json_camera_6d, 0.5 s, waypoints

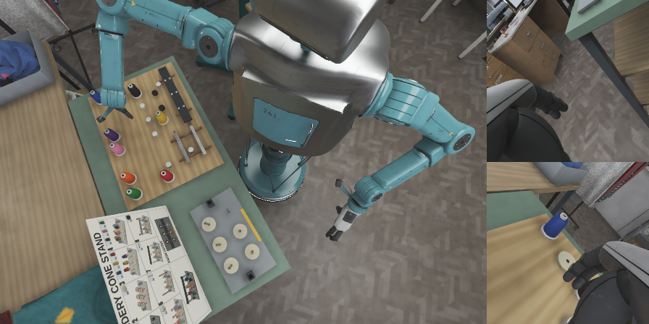R -497 -222 963, 3 31 95, -62 -74 26, 70, tips 15 4 125, 22 89 126, 4 89 125. L 357 236 904, 3 31 95, 41 -87 27, 96, tips 15 12 123, 21 -106 124, 4 -106 125. Base. Camera 928, -3 -31 -95
{"right": {"position": [-0.497, -0.222, 0.963], "rotation": [-0.782, 0.600, -0.170, -0.622, -0.738, 0.261], "gripper": 0.070, "thumb": [0.015, 0.004, 0.125], "index": [0.022, 0.089, 0.126], "middle": [0.004, 0.089, 0.125]}, "left": {"position": [0.357, 0.236, 0.904], "rotation": [-0.912, -0.383, 0.150, 0.410, -0.872, 0.268], "gripper": 0.096, "thumb": [0.015, 0.012, 0.123], "index": [0.021, -0.106, 0.124], "middle": [0.004, -0.106, 0.125]}, "base": [0.000, 0.000, 0.000]}

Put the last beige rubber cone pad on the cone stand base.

{"right": {"position": [-0.588, -0.329, 1.009], "rotation": [-0.958, 0.281, -0.063, -0.287, -0.908, 0.307], "gripper": 0.070, "thumb": [0.015, 0.005, 0.125], "index": [0.022, 0.089, 0.126], "middle": [0.004, 0.089, 0.125]}, "left": {"position": [0.357, 0.236, 0.904], "rotation": [-0.912, -0.383, 0.150, 0.410, -0.872, 0.268], "gripper": 0.096, "thumb": [0.015, 0.012, 0.123], "index": [0.021, -0.106, 0.124], "middle": [0.004, -0.106, 0.125]}, "base": [0.000, 0.000, 0.000]}
